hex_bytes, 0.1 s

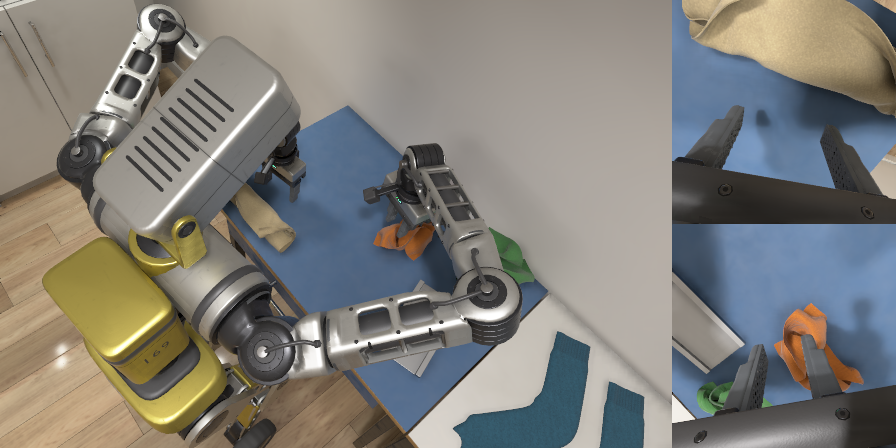R 221 819 510, 0 100 0, -50 0 87, 33. L -33 925 662, 0 100 0, -77 0 64, 73. Base. Camera 1789, 9 85 52, 99 -11 0

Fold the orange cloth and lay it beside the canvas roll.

7CD7F88277F87E7894B377CE7E77B380380074362D800800800
